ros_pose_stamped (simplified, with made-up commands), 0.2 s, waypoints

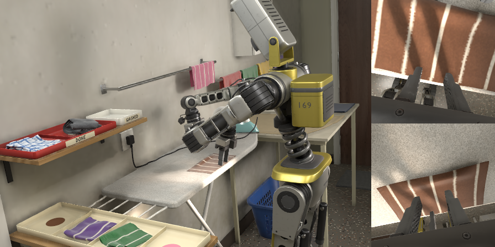R 462 -62 953, -21 0 -98, 0 -100 0, 40. L 356 -64 895, 24 0 -97, 0 -100 0, 38. Base. Camera -519 1482 1513, 55 -80 -24, -84 -54 -10
right_pose: {position: {x: 0.4621, y: -0.0625, z: 0.9534}, orientation: {x: -0.995, y: -0.001, z: 0.104, w: 0.000}}
right_gripper: {position: 0.0400}
left_pose: {position: {x: 0.3563, y: -0.0645, z: 0.8945}, orientation: {x: -0.993, y: -0.002, z: -0.122, w: 0.001}}
left_gripper: {position: 0.0376}
base: {forward: 0.0000, left: 0.0000, turn_left: 0.000}

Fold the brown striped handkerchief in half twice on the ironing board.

right_pose: {position: {x: 0.4624, y: -0.0627, z: 0.9529}, orientation: {x: -0.995, y: -0.001, z: 0.105, w: 0.000}}
left_pose: {position: {x: 0.3574, y: -0.0643, z: 0.8906}, orientation: {x: -0.993, y: -0.002, z: -0.122, w: 0.001}}
left_gripper: {position: 0.0316}
base: {forward: -0.0001, left: -0.0001, turn_left: 0.000}
